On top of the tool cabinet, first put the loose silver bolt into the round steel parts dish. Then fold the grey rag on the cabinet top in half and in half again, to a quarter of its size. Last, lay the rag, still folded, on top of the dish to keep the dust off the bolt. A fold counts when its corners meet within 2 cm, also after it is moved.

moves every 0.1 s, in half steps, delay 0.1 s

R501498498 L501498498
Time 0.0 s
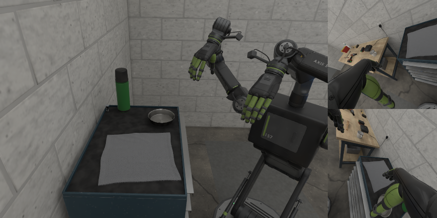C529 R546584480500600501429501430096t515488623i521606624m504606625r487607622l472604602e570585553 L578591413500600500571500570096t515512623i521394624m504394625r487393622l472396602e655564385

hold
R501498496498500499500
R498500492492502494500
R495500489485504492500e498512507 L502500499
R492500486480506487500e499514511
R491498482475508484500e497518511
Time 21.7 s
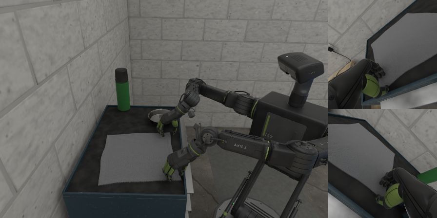C529 R506663474495600499401495487030t515524624i521569625m504569624r488570622l473571610e548629552 L513662407495600499599505513029t515475625i521431625m504431625r488430622l472428609e612618385

Ri500495500m500497501r500494500l500495500 L504504499t500494500i500505500m500505500r500505500l500505500
Rt500503501i500494500m500496501r500494500l500495500 Lt500495500i500505500m500505500r500505500l500505500
R504504501m500495500r500494500 Lt500495500i500505500m500505500r500505500l501505500
Rt500504500i500494500m500495500r500494500l500495500 Lt500495500i500505500m500505500r500505500l501505500
Rt500506500i500494500m500495500r500494500l500495500 Lt500495500i500505500m500505500r500505500l500505500
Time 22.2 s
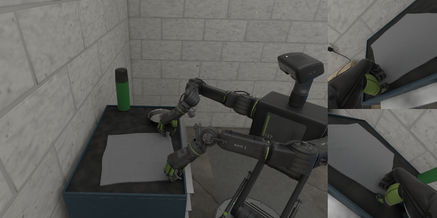C529 R506662474494600499401494487018t515529625i521562626m504563625r488560622l472563609e548629552 L513662407495600499599505513014t515467625i521438625m504439625r488439622l472437609e612618385

Rt500506500i500494500m500495500r500494500l500495500 Lt500495500i500505500m500505500r500505500l500505500
R504504501t500505500i500493499m500495500r500494500l500495500 Lt500495500i500505500m500505500r500506500l500505500
Rt500506500i500492499m500495500r500494500l500495500 Lt500494500i500505500m500505500r500506500l500505500
Rt500507499i500495499m500495500r500494500l500495500 Lt500493500i500506500m500505500r500506500l500505500
R504504499t500508499i500499499m500495500l500495500 Lt500491499i500507499m500506500r500506500l500505500
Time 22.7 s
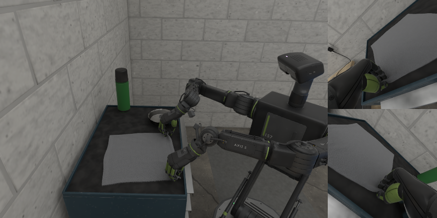C529 R506662475494600499401494487006t515535625i521555626m504555625r487551622l472555609e548629552 L513662407495600499599505513003t515463626i521444626m504445626r487448622l472444609e612618385

Rm500495500r500497499l500495500 Lt500496498i500508498m500506499l500505500
Rt499503499m500494500 L502506499t500488496m500504498l500504500
Rt500508498i500497499m500498499r500500499l501499500 Lt502474490i499514495m500507496
R504504501t501520493i499491497m500496497r500501500 L504504499t504461482i498520491m501510494
Rt503532486i499485494m500494495 Lt504459479i497522489
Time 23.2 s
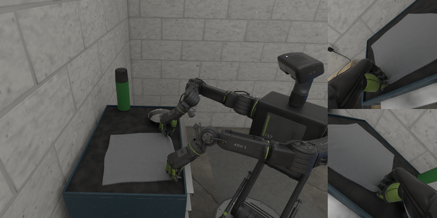C529 R506662474495600499401495487003t516536626i521555625m504552626r487547621l472550609e548629552 L513662407495600499599505513000t516462626i522446626m504448626r487453622l472451609e612618385

Rt504538481i499481492m501491495 Li497522490m501510495
Rt504537481
hold
R502502501
Rm500491496
hold
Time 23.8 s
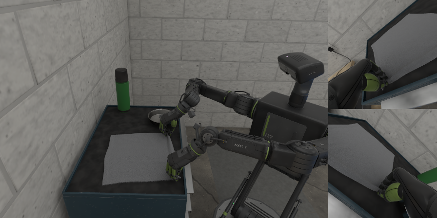C529 R506662474495600499401495487000t514539625i517554625m504552625r488548621l473550609e548629552 L513662407495600499599505513000t516460626i523446627m504448625r487453622l472451609e612618385

R502496501r500499500l500499500 L504498501
R504462501500500500500t506537481i503480491 L502464499501500502500
R506424498501502502500m502491496 L501426498501502504500
R509402495500504506500 L503402495500504508500
R514400492500506508500i502480491 L504400493499506511500
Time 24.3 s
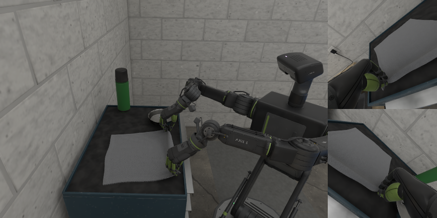C529 R507652474494600500401494488000t514539625i518555625m504552625r487547621l473549609e547628551 L513652407494600499599506512000t516460625i523446627m504449625r487453622l472451609e613615386

R514402492500506508500 L504402493499506511500
R514404490499506511500m500490495 L502404493499506513500e509462508
R512404492499508511500 L500404494499508513500e510460512
R514404492501508510500 L502404491499508513500e509456516
R514406490500506508500e489448468 L502408493499508513500e508458521
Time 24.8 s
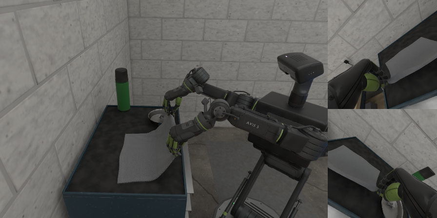C529 R509627472485599499401485495000t516540625i522555626m504552625r488547621l473549609e541620542 L512626405483599499598517505000t516460625i523446627m504448625r487453622l472451609e616604386

R514412490498506509500e503436480 L502414493499506513500e505466524
R509440495500506506500e509452493 L503442497500504508500e501480518
R506474500501502504500e506480500 L504476499
hold
hold
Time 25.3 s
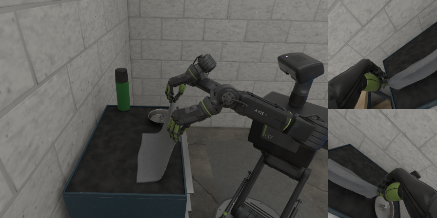C529 R511612471480598500402480499000t516540625i522555626m504552625r488547621l473549609e540608537 L512611404476597500597524501000t516460625i523446627m504448625r487453622l472451609e617597390

hold
hold
L506496500
R508498500 L506496500
R506498500 L506498500
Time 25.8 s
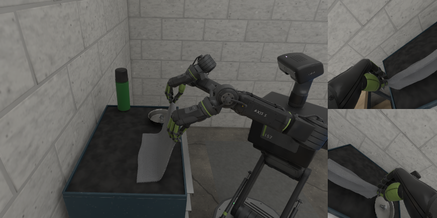C529 R511612471480598500402480498000t516540625i522555626m504552625r488547621l473549609e540608537 L512611404476597500597524501000t516460625i523446627m504448625r487453622l472451609e617597390

hold
hold
hold
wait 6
R513530494499502496500 L512530497500500494500
R518562491498502492500 L514562492499502488500
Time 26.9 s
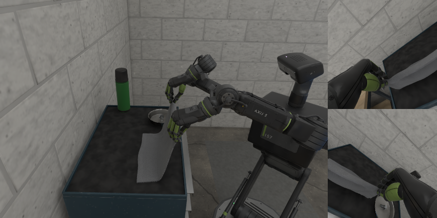C529 R511612471480598500402480498000t516540625i522555626m504552625r488547621l473549609e540608537 L512612404476597500597524501000t516460625i523446627m504448625r487453622l472451609e617597389

R504576491 L501576489
R481568493499502498500 L481572493501502502500
R460560497501502504500 L463562500501502512500
R444550501500500508500 L451552502500500521500
R440550502500500506500 L449550502500500523500
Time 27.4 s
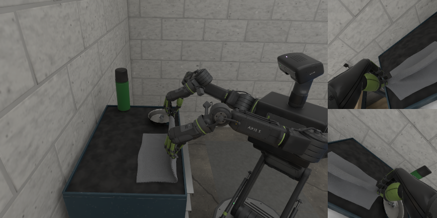C529 R508630469482598500402482500000t516540625i522555626m504552625r488547621l473549609e540616540 L508630402478597500597522500000t516460625i523446627m504449625r487453622l472451609e615606385

R444554501 L451556502500500523500e483544513
R452558499 L457558502500500523500e483542513
R457560502 L463560500500500521500
R465556502499500502500 L471556500500500515500
R473548501 L477548500501500510500
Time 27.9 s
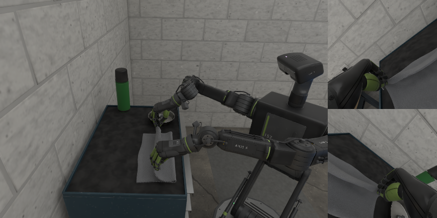C529 R493645469480598500402480500000t516540625i522555626m504552625r488547621l473549609e541622543 L494645402459591500591541500000t516459625i523446627m504448625r487453622l472451609e611618388

R482542501501500502500 L484538501500500508500
R485534500 L488532501500500508500
R491518498 L496518499
R500504500
hold
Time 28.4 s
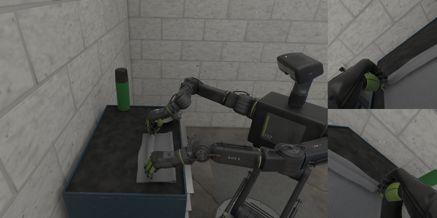C529 R487656469479598500402479500000t516540625i522555626m504552625r488547621l473549609e541625543 L489656402453588500588547500000t516459625i523446627m504448625r487453622l472451609e609626392

hold
hold
hold
R502498499
R500496500
hold
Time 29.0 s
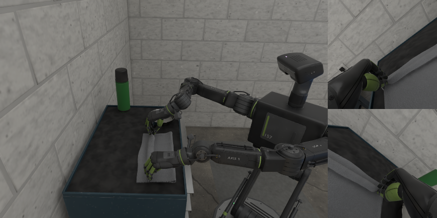C529 R487656469479598500402479500000t516540625i522555626m504552625r488547621l473549609e541625543 L489656402453588500588547500000t516459625i523446627m504448625r487453622l472451609e609626392

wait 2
R504498499i498480491 Lt503462481
Rt502525488i498487494m500496497r499505501l499505501 Lt502473488i497514494m501503497r500495500l499496501
Rt500504496i500501498m500507499r500511501l498511501 Lt500496496i498499497m500493499r500490500l499489501
Rt500488500i501512500m500511500r500522502l499518500 Lt499513499i499489499m500485500r499479502l500483500
Rt499485500i501512500m500514501r500515500l501515499 Lt499516499i498487499m500486500r500484500
Rt499485501i500511500m500512501r500509499 Lt499517500i498488499m500489500l501493499
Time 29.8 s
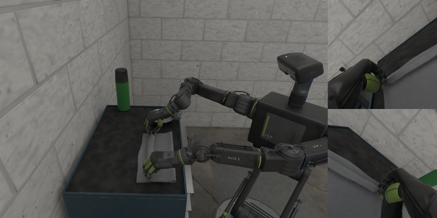C529 R487656469479598500402479500005t516538623i521559625m504558624r487558623l471559610e541625543 L489655402453588500588547500004t516460624i522441625m504441625r487442623l471440610e609626392

Rt500494500i500504500m500506500l501505500 Lt499507500i499496499m500497500l501495500
Rt500499500i500501500m500501500l500502500 Lt500501500i500501500
Ri500499500
Rt500501500
hold
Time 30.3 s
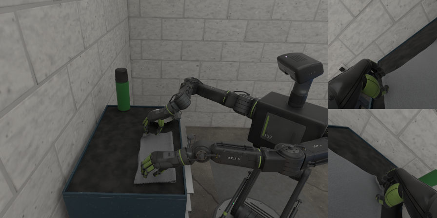C529 R487656469479598500402479500028t515526624i521568625m504568625r487567622l472570609e541625543 L489655402453588500588547500027t515474624i521433625m504432625r487432622l473431610e609626392

hold
hold
hold
L505496503
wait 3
R504462501500492500500t500497500i500502500m500503500r500504500l500503500 L512462499499500498500
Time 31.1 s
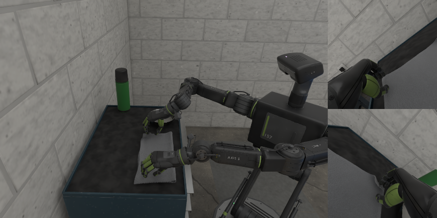C529 R487656469479598500402479500027t515526624i521568625m504568625r487567622l472570609e541625543 L489655402453588500588547500026t515474624i521433625m504432625r487432622l473431610e609626392

R507434502500484500500 L522432496
R509444504500476500500i500502500 L533440493501498496500
R509476504501468498500 L541470490500500494500e519470463
R507494504501464498500 L543486490500500492500e523472462
R507494504502462499500 L543490490500500492500
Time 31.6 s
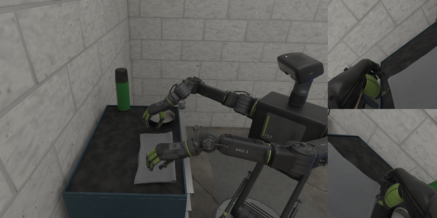C529 R488647470481598497404480480032t515523624i521570625m504570625r487571622l472572609e543625546 L495645401456590500590544500026t515474624i521433625m504432625r487432622l473431610e612619385

R507494504502462499500 L543490490500500492500
R510494505501464498500 L543486490500500492500
R510494505501464498500 L541486490500500494500
R509494504501464498500 L541488490500500494500
R509494504501464498500 L541486490500500492500
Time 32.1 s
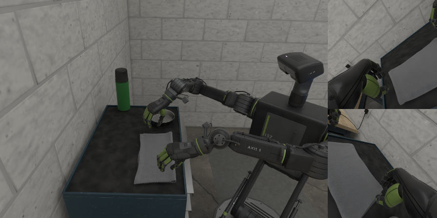C529 R490646471484598492416483448032t515523624i521570625m504570625r487571622l472573609e548629552 L506642398462593500593538500026t515474624i521433625m504432625r487432622l473431610e619613376

R507496504502464499500 L541486490500500492500
R507500504502462499500 L543486490500500492500
R509504504501462498500 L543484490500500492500e522478483
R509506504501464498500 L541482490502500491500
R509508504501464498500 L541482490502500491500
